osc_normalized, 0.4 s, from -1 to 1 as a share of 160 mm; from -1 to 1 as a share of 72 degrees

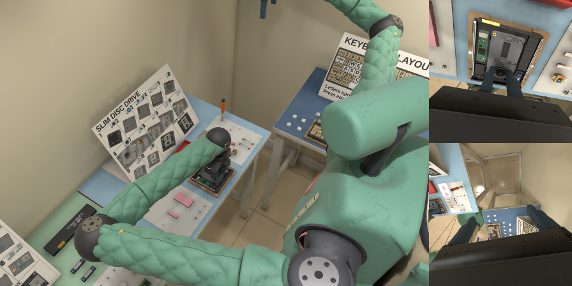R 543 -718 1225, 0 0 -100, 0 -100 0, 110. L 493 -163 835, 0 0 -100, -12 -99 0, 25. Camera 174 535 1978, 27 -57 -78, -90 -44 0

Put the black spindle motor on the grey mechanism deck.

[0.000, 0.000, 0.000, 0.000, 0.000, 0.000, -1.00, 0.002, 0.001, -0.009, 0.000, 0.000, 0.000, 0.66]
